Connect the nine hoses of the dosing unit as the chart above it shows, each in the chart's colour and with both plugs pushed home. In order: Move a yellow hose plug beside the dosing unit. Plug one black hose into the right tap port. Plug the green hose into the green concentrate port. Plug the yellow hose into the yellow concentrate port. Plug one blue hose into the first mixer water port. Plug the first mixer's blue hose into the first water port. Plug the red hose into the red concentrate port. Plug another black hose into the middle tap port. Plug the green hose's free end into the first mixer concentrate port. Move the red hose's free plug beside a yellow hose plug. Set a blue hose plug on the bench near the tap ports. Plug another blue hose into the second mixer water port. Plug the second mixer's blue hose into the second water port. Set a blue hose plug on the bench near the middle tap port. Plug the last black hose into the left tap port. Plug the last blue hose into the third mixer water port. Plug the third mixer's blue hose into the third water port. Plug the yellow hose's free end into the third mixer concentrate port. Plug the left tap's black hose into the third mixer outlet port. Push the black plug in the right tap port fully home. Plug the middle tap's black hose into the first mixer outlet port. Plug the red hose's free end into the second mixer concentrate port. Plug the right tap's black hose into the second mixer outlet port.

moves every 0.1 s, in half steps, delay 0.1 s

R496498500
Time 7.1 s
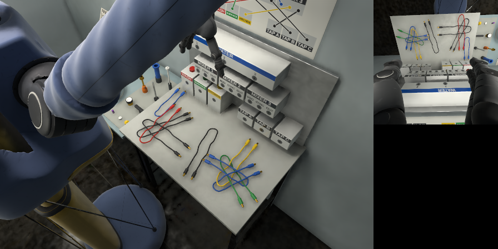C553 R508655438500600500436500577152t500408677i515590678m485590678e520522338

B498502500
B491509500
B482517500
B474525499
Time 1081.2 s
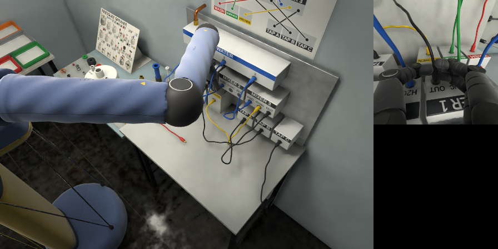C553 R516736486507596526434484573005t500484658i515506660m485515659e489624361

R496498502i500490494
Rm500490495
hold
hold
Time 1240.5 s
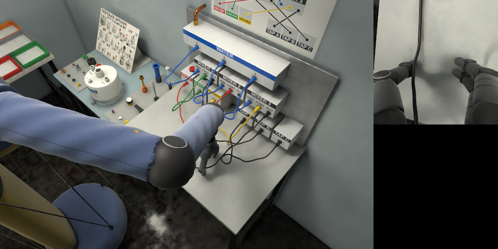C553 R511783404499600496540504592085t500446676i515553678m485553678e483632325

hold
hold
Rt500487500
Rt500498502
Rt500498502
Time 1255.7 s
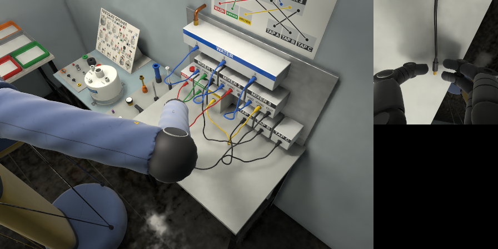C553 R475780411500600500448500414028t500473659i515524660m485524660e484627326

Rt500502499i500498499m500498499
Rt500500501i500500501m500500501
hold
Rt500500501
R496502500500500502500
R496508500502502504500
R496516500506504508500
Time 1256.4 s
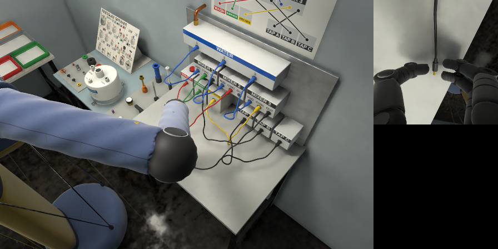C553 R474781411499600500448499415026t500475659i515523660m485523660e484627326

R496522500508506512500
R498520500508504512500
R498512500506504508500
R500504500504502504500
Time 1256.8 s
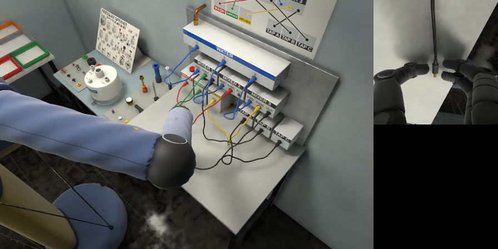C553 R474785411491599505445500416026t500475659i515523660m485523660e483630324

hold
hold
hold
hold
R496498500
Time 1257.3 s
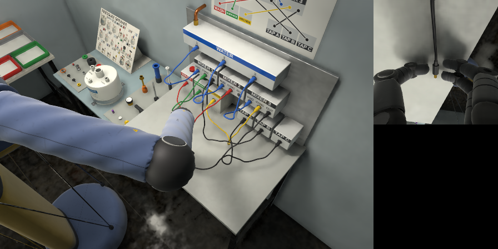C553 R474786411490599507445500417026t500475659i515523660m485523660e483630323

R496498498
hold
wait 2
R498498502
R498502502
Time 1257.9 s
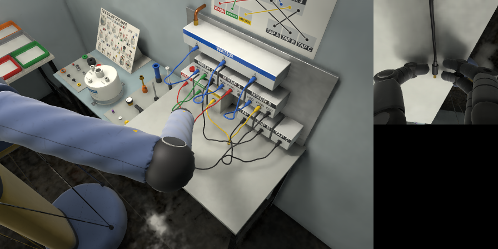C553 R474786411490599507445500417026t500475659i515523660m485523660e483630322

R498506504500502500500
R498506504
R498506504
R498506502
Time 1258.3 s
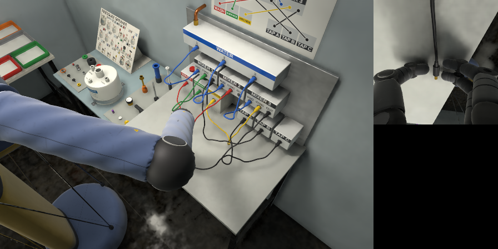C553 R474788412490599507444500417026t500475659i515523660m485523660e483631323

R498508500
R498508500
R498508502
R498494502i500501501
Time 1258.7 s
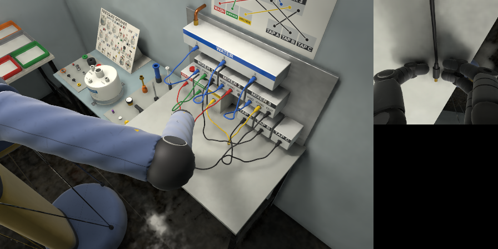C553 R474790412490599506444500417026t500475659i515523659m485523660e483632324

hold
hold
R498498500
hold
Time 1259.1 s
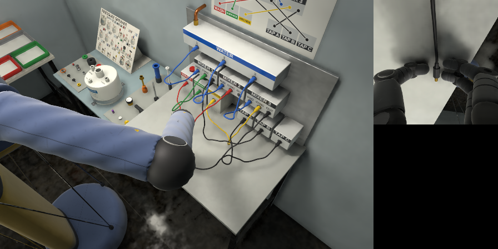C553 R474789412490599507444500417026t500475659i515523660m485523660e483632324

hold
Rt500505500i500495500m500495500
R500498498
R502498498t500505500i500495500m500495500
Rt500503500i500495500m500495500
Rt500503500i500495501m500495500
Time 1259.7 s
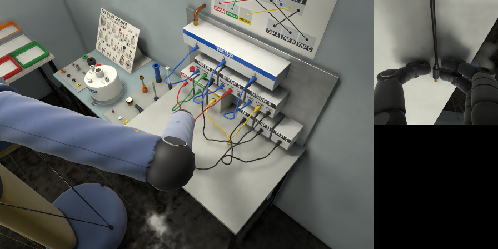C553 R475789411490599507444500417017t500479659i515519660m485519660e483632324

Rt500503500m500495500
Rt500504500i500495501m500494500
Rt500499500i500495500m500500499
Ri500495499
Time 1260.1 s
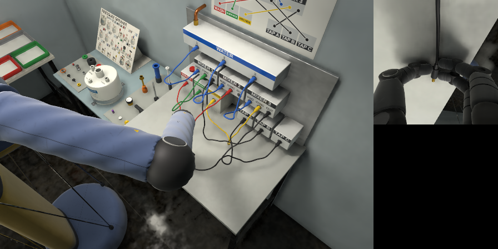C553 R475789411490599507444500417009t500482659i515514660m485514661e483632324

Ri500494499m500501499
Ri500494500
Rt500503499i500499500m500499500
Rt500506498i500499499m500497499
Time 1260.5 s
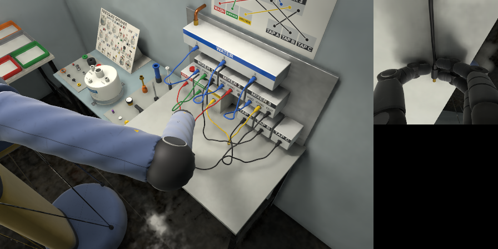C553 R475789411490599507444500417010t500480659i515509660m485515660e483632324

Ri500499498
hold
Rm500496499
R498496500t500506497i500496498m500495498
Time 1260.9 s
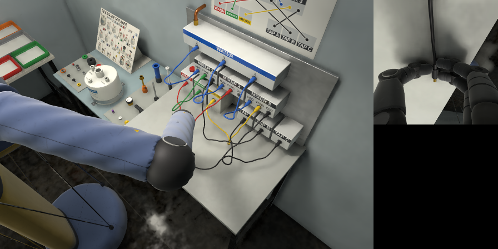C553 R475789412490599507444500417008t500482659i515510660m485515660e483632324

Rt500508496i500494497m500493497
R498494500t500509495
R498490500i500493497m500493497
R498486500
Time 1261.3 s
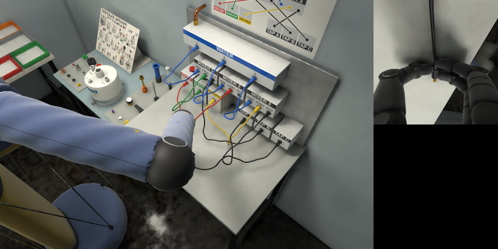C553 R475789411490599507444500417007t500483659i515510660m485514660e483632324

R496484500
R496482500t500507497i500494497
R498484500t500506497i500495497m500494497
R498488502
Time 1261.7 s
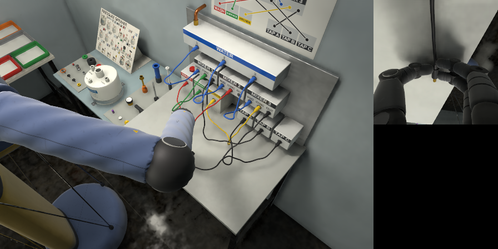C553 R475786411490599507444500417006t500483659i515510660m485514660e483631322

hold
hold
hold
hold
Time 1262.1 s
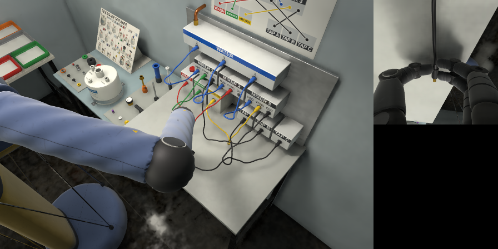C553 R475785412490599507444500417007t500483659i515510660m485514660e483630322

hold
hold
R498488500500502500500
R500478500500506500500
R502466500500508500500
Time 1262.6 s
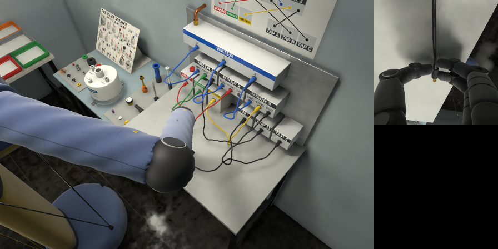C553 R475784412490599507443500418007t500483659i515510660m485514660e483630322

R502456500500510500500
R504444500500514500500
R506436500500516500500
R510434502500518500500i500494497e496470478
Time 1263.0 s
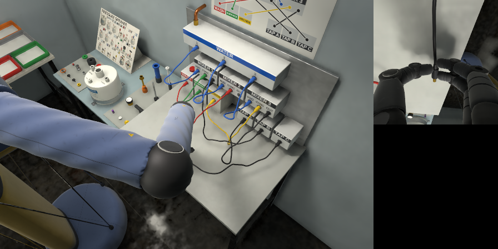C553 R476774411491599508436500423007t500483659i515510660m485514660e482626317

R512436502500522500500t500507496m500493497
R516438504498524500500t500508496i500493497
R520440506498526500500i500493496
R526444505500526500500
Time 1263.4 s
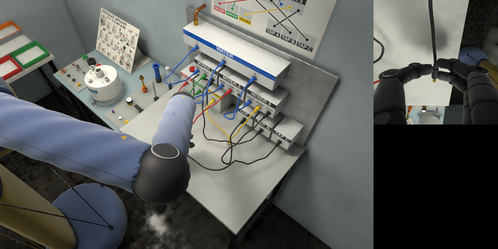C553 R479761412492599509424500435006t500483659i515510661m485514660e480620312

R528448505500526500500t500509495m500492496
R528452507500526500500
R530454511498526500500t500508496m500493497
R532456513498526500500e502484502
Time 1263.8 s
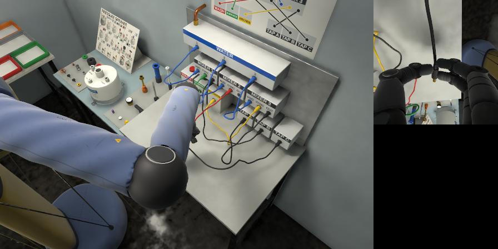C553 R486751413494599511413501451006t500483659i515510660m485514660e479617309

R532456513500526500500
R532458513500528500500i500494497
R532462513500528500500t500507497m500494497
R534466517500526500500
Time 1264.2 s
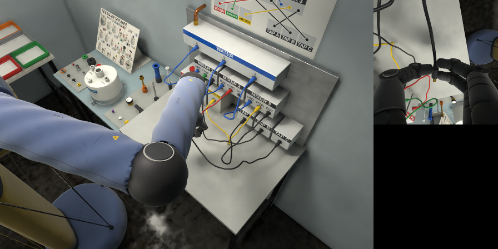C553 R494743416496599512405500469006t500483659i515510661m485514661e479614309

R538468519500526500500t500507496e508488518
R540472521498526500500t500508496m500493497
R545474525498526498500i500493496m500493496
R547478527500526498500t500509495i500492496m500492496
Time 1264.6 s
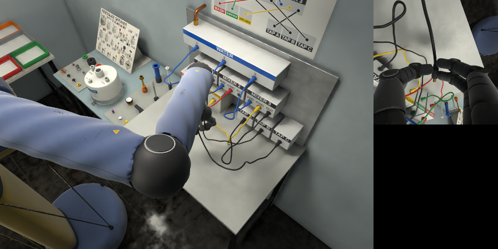C553 R503737420498599512401500488006t500483659i515510661m485514661e481611312

R547482527500528500500
R545486529500528500500
R543488531500526498500
R541490531500526500500t500507496i500493496m500493496
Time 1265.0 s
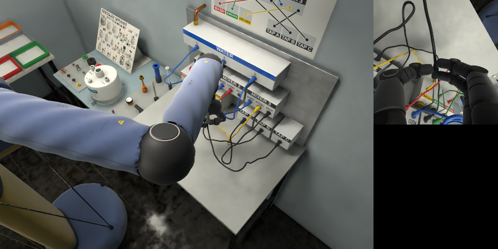C553 R513734427500599512400499509006t500483659i515510661m485514661e483611318

R537492533500526500500t500507497i500494497m500494497e513500542
R537494535500526500500t500507496i500493496
R535496537502526500500t500508496m500493497
R533500537502528502500
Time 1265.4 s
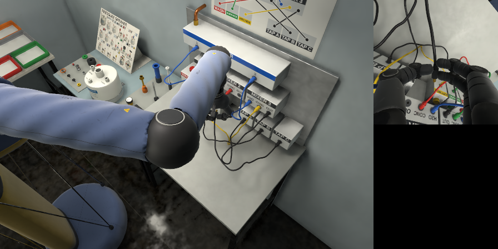C553 R522733434502599512404498528006t500483659i515510661m485514661e486611326

R531498539502528502500t500506497i500494497m500494497
R529498537502526502500
R527500533502526502500
R525500530504526502500
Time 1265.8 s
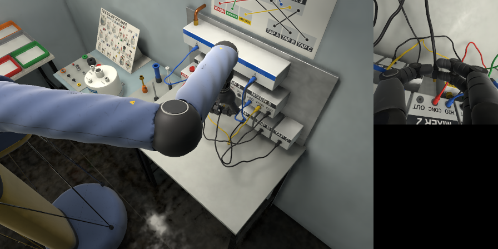C553 R529734442502599514411496546006t500483659i515510661m485514661e487613334

R525500528504526500500e505508528
R525498528504526500500t500507496m500493497
R527498527504526502500t500508496i500493496
R525498526504524502500t500509495i500492495m500492496
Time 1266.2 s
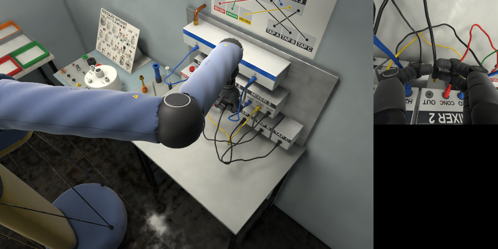C553 R535735448504599516422493562006t500483659i515510661m485514661e488615340

R522496524504518500500
R518498520t500507497i500494497m500494497
R514498514t500507496i500493496
R506496510500500500500t500508496m500493496
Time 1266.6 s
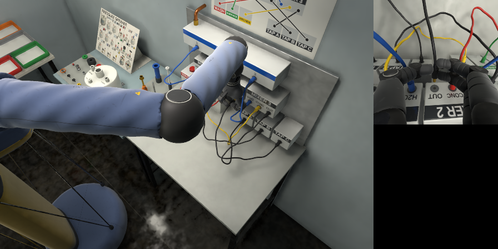C553 R540735453505598517429491570006t500484659i515510661m485514661e489617345

Rt500506497i500494497m500494497
Rt500504498i500496498m500496498
hold
hold
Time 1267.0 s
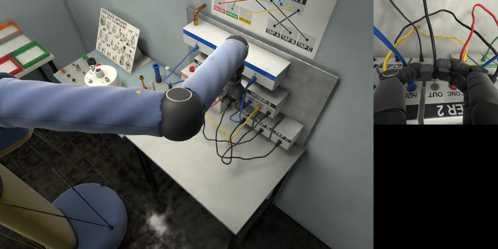C553 R541735453505598518429491570006t500483659i515510661m485514661e489617346

hold
hold
hold
hold
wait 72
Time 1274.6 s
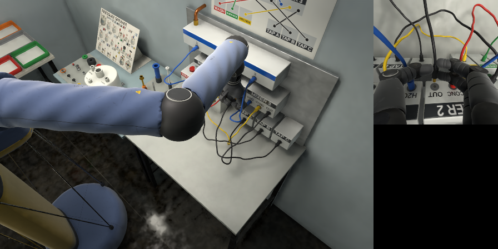C553 R541735453505598518429491570006t500483659i515510661m485514661e489617346

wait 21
R500496502
R500496504498500502500
R502496508
R504496510498500502500
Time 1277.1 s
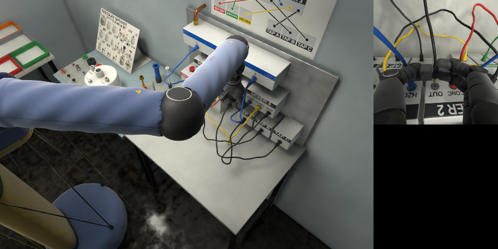C553 R541735454505598517429491570006t500483659i515510661m485514661e489617347

R504494510498500502500
R504494510496500502500
R504494510
R502496506
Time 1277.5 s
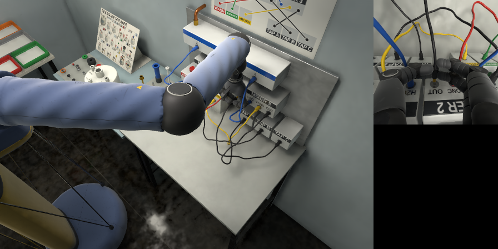C553 R543734456504599516430491571006t500483659i515510661m485514661e490617351

hold
hold
hold
hold
hold
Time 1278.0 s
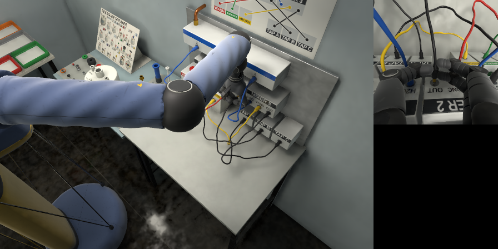C553 R543734456504599515430492571006t500483659i515510661m485514661e490617352

hold
hold
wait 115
R498498502
R498500504
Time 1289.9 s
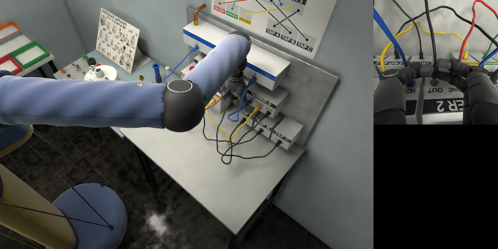C553 R543734456504599515430492571006t500483659i515510661m485514661e490617352

R498500506
R500498506
R502496504
R502498504
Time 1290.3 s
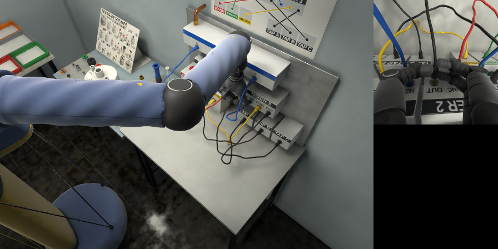C553 R544735457504599515430492571006t500483659i515510661m485514661e490617353

R502498506
R502496506
R502496506
R502496506
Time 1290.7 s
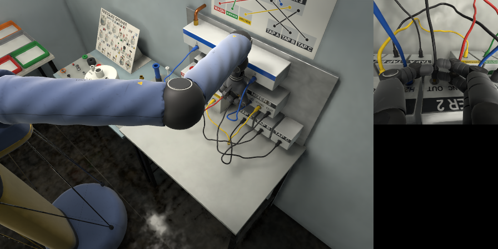C553 R545735458504599516430492571006t500483659i515510661m485514661e490617354

R498496500500500500500t500506497i500495497m500495498
R496496500
hold
Rt500507497i500494497m500494497
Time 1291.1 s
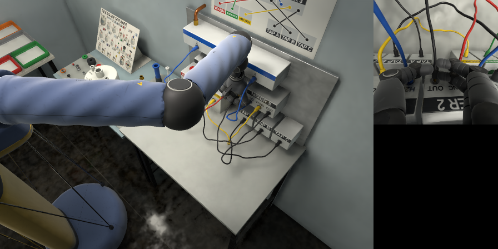C553 R545735458505599516430492571006t500483659i515510661m485514661e490617354

hold
hold
Rt500508496i500493496m500492497
R498496502498498502500
R498496502498500502500
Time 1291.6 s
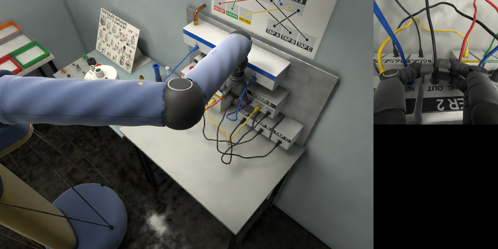C553 R545735458504599516430492571005t500484659i515510661m485514661e490617354

R498496502500500500500
Rt500509495i500492496m500492496
R498496502500502500500
R498494502502502500500
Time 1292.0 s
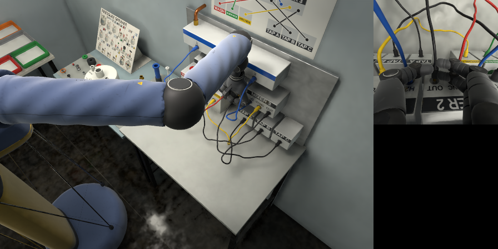C553 R545735458504599516430492571005t500484659i515509661m485513661e490617354

hold
R498494502502502498500
hold
R500494502
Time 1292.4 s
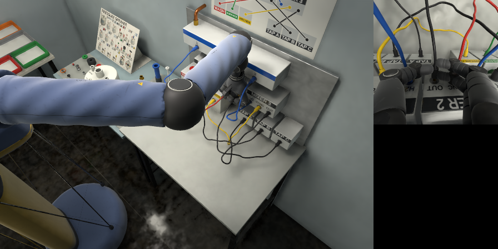C553 R545735458505599516431492572005t500484659i515509661m485513661e490617354

hold
hold
R500494504
hold
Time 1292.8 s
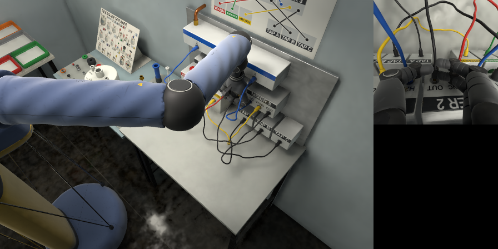C553 R545735458505599516431492572005t500484659i515509661m485514661e490618353

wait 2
R498492502500500500500
hold
R498492502500500502500
R498490502
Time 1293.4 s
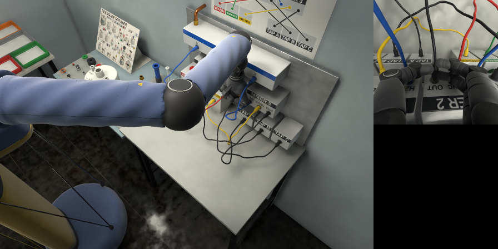C553 R545735458505599516431492572005t500484659i515509661m485514661e490617354

R498490502
R498490502498500500500
R498488502498500502500
hold
